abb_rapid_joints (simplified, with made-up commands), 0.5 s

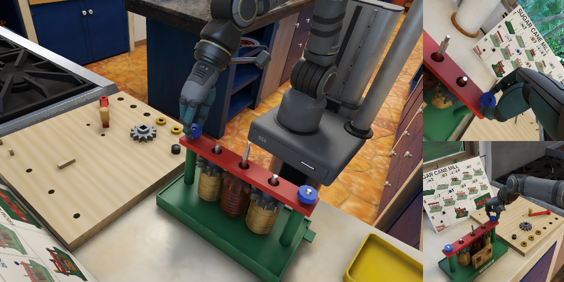R joints 5 5 -2 100 15 39 -24, 525 -18 169, -1 -1 -100, 99 15 -1, 14, tips 12 21 104, 13 57 105, 5 37 53. Torso joints 532. Base. Camera 846 267 471, -63 -48 -61, -67 74 11
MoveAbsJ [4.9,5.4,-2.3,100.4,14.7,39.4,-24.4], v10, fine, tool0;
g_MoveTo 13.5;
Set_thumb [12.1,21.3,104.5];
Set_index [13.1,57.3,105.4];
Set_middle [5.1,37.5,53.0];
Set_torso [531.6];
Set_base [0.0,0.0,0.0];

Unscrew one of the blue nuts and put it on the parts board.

MoveAbsJ [16.8,20.7,2.3,80.7,36.1,69.9,-82.6], v200, fine, tool0;
g_MoveTo 0.0;
Set_thumb [13.4,31.8,102.0];
Set_index [14.6,44.8,102.1];
Set_middle [5.1,37.5,52.9];
Set_base [0.2,0.0,0.0];
